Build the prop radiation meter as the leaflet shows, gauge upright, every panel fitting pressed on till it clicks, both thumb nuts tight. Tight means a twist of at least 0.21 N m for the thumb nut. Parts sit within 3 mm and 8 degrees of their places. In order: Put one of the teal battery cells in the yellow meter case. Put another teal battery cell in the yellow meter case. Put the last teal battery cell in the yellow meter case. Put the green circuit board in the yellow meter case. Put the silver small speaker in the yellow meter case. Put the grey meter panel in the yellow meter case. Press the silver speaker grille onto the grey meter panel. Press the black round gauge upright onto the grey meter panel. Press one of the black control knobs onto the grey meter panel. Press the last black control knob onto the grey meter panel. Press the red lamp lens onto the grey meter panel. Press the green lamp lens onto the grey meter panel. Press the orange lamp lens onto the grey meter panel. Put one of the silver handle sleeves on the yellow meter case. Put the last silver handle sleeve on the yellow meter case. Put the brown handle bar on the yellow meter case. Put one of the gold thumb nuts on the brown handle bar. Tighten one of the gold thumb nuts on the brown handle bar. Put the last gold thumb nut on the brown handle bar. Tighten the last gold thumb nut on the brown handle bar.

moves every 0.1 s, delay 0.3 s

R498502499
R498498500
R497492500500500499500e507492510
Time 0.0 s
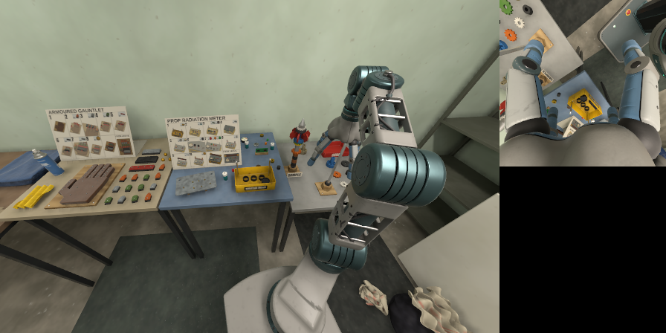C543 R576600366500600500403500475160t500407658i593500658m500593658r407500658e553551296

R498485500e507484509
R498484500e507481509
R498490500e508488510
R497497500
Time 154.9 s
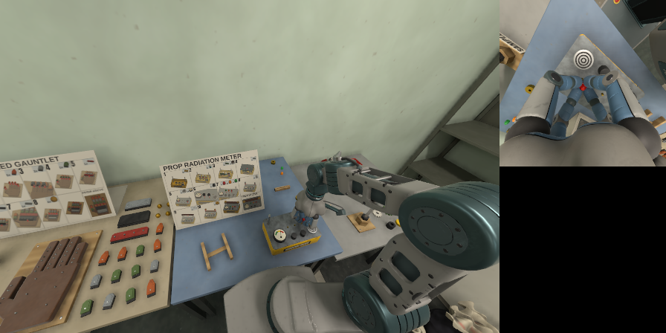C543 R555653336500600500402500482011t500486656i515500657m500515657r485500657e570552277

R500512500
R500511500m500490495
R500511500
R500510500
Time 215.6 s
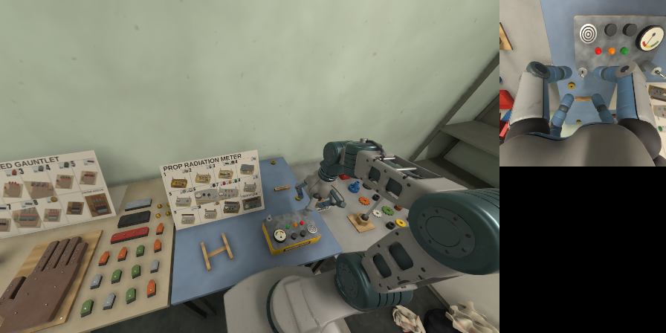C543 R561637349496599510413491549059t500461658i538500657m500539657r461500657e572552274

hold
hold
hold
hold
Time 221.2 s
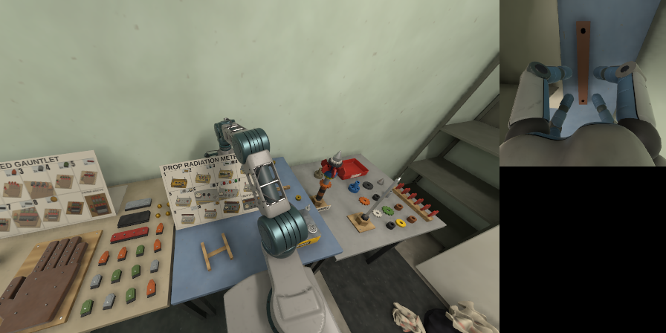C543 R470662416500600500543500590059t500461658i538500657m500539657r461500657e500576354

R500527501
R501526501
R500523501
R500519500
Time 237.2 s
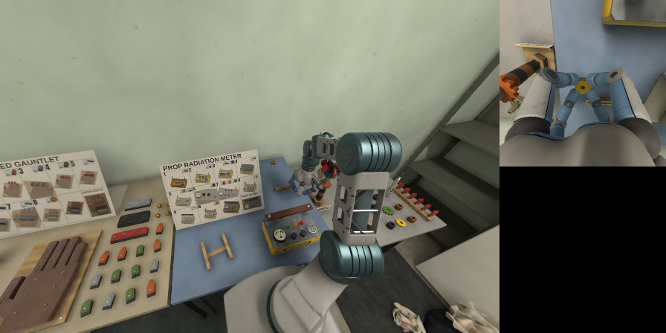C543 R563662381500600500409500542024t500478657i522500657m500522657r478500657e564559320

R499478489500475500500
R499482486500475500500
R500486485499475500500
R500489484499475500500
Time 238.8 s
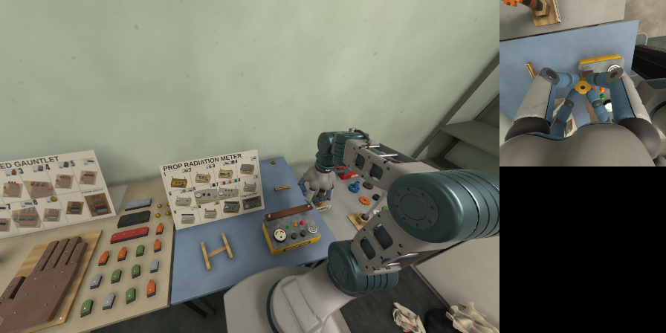C543 R562637351500600500439501420024t500478657i522500657m500522657r478500657e569551282

hold
hold
hold
hold
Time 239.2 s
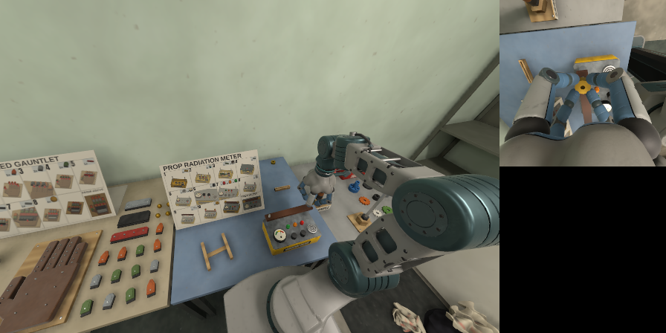C543 R562638349500600500442500419024t500478657i522500657m500522657r478500657e569552280

R499508500
R498512500
R498513500
R499512499
R500512500
R500511500
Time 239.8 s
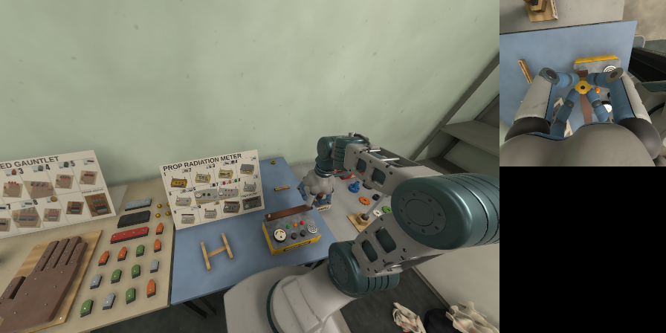C543 R562639349500600500442500419024t500478657i522500657m500522657r478500657e569551281

R500509500
hold
R500505500
hold
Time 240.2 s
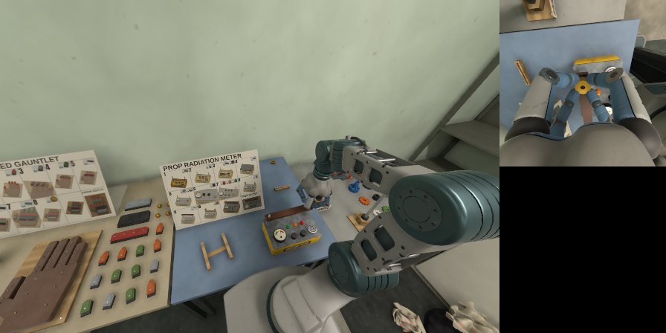C543 R561642349500600500442500419024t500479657i522500657m500522657r478500657e569551282

hold
R499507500
R499509500500503500500i489500495m500489495r511500495
R500508500500522500500
R500506500500543500500
R500505500500553500500e502499499
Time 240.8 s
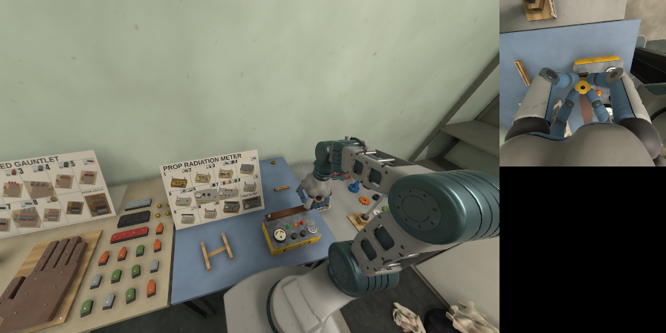C543 R561643349500600500442500419024t500479657i522500657m500522657r478500657e569551283

R500505499500555500500
R500505499501555500500
R500505500500556500500
R500504500500556500500
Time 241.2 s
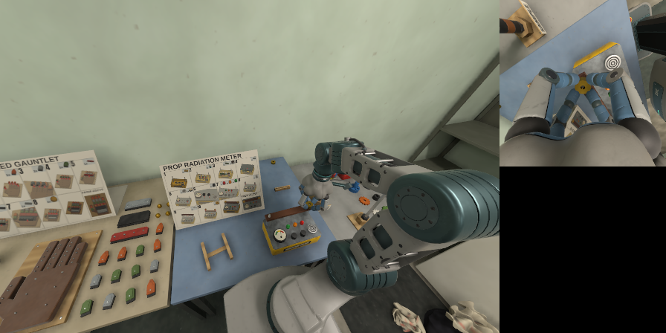C543 R562644348500600500409500458024t500478657i522500657m500522657r479500657e569551283

R500504500500555500500
R499504500500555500500
R499504500500555501500
R500504500500555501500
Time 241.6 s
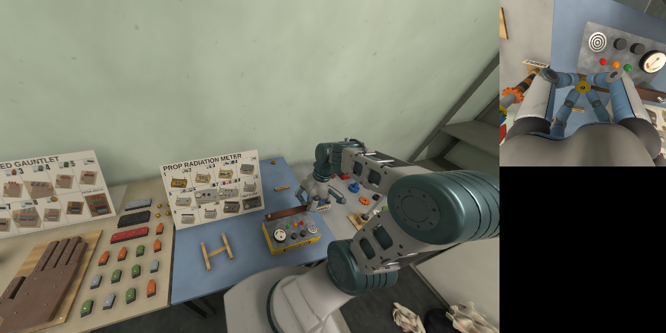C543 R561644349500600500407500537024t500478657i522500657m500522657r478500657e569552282

R500504500500555500500
R500505500499556500500e500500501
R500505500500556500500e500499501
R500505500500555500500
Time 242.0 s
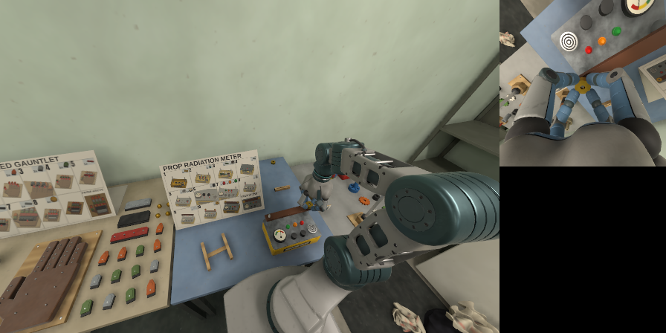C543 R561644349500600500462500593024t500478657i522500657m500522657r478500657e567552282

R500505500500555500500
R500505500500555500500
R500505500500556500500
R500504500500556500500
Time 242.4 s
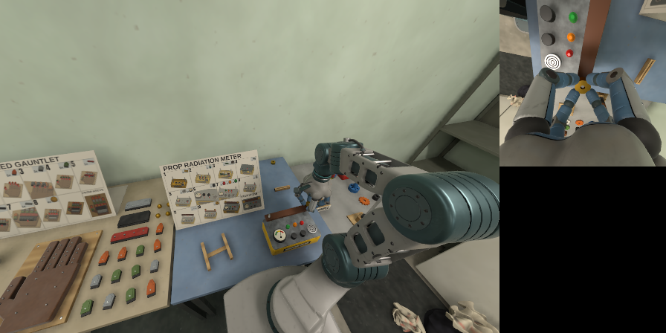C543 R561644349500600500541500591024t500478657i522500657m500522657r478500657e566552283

R500504500500555500500
R500505500500555500500e496502498
R500504500500555500500e496501498
R500504500500555500500e494501498
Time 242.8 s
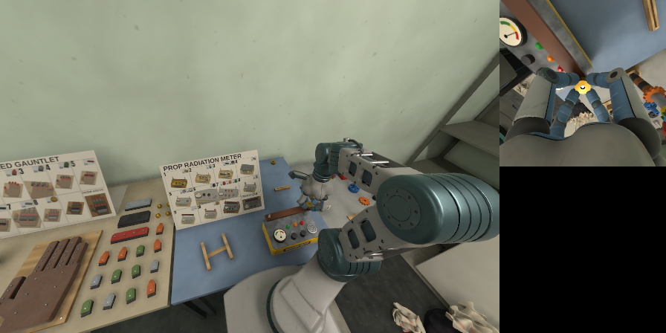C543 R561644349500600500595500533024t500478657i522500657m500522657r478500657e564552282

R500505500500556500500e492501498
R500504499500556499500
R500504499500551499500
R500504500500533500500
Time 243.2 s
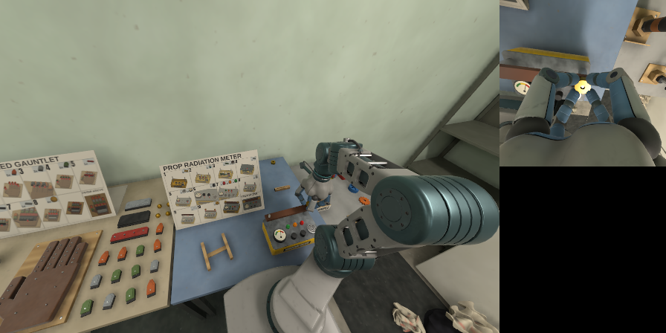C543 R561644349500600500589500454024t500478657i522500657m500522657r478500657e561553282

hold
hold
hold
R500503500500500500500t500503499i494500498m500495498r506500498
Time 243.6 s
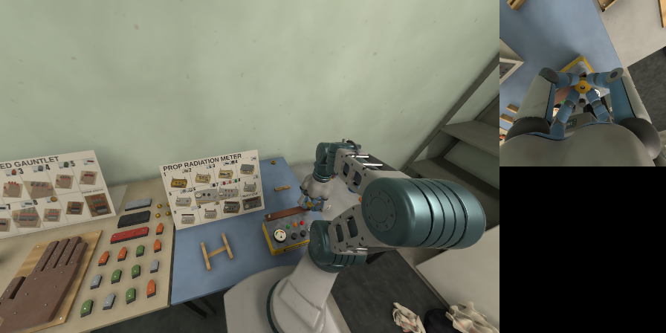C543 R562644348500600500540500408024t500478657i522500657m500522657r478500657e558554281

R500502500500497500500t500499500i499500500m500499500r499500500
R500502500500478500500t500498500i502500500m500502500r498500500
R500502500500458500500t500496500i504500500m500504500r496500500
R500504500500448500500t500493500i508500500m500507500r493500500
R500505500500446500500m500507500e512498500
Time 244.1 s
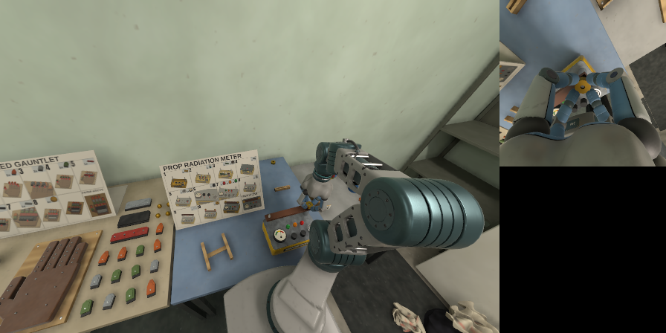C543 R561644348500600500540500408026t500477657i522500658m500522657r478500657e558554281

R500505499500446500500e512498500
R500505499500446500500m500502500e509498500
R500505500500446500500e507498500
R500505500500446500500
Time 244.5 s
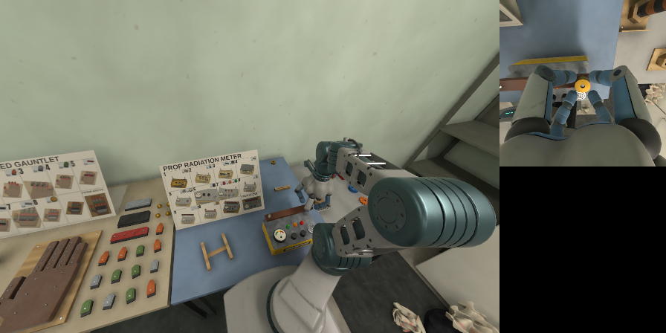C543 R562643349500600500589500454039t500471657i529500658m500528658r471500658e561553281

R500505500500446500500
R500505500500446500500
R500505500500446500500
R500505500500446500500
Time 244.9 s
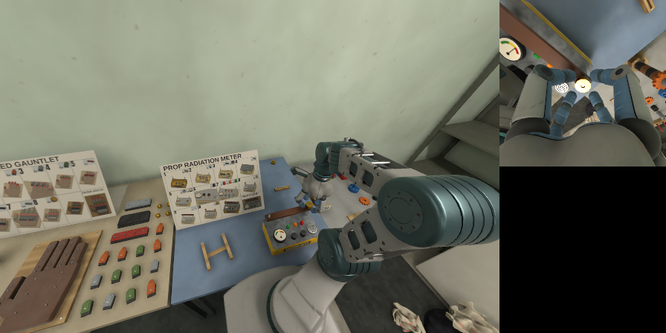C543 R562643348500600500595500531042t500470657i531500658m500530657r470500658e565552281

R500505500500446500500
R500505501500446500500
R500505500499446500500
R500505500499446500500
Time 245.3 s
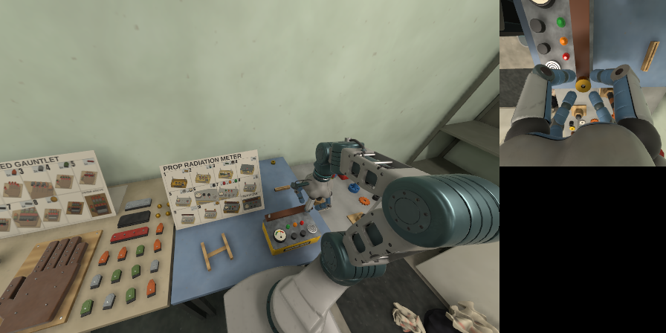C543 R562643348500600500544500590042t500470657i531500658m500530657r470500658e566552282

R500505500500446500500
R500504500500446500500
R500505500500446500500
R500506500500446500500
